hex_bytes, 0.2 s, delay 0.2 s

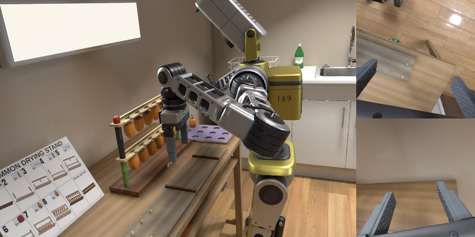R 34 474 1901, -96 24 16, 16 0 99, 62. L -30 357 819, 0 100 0, -29 0 -96, 110. Base. Camera 1489, -3 31 95, 100 9 0

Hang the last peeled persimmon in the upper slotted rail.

800800800800800800700800800800800800800000800800800
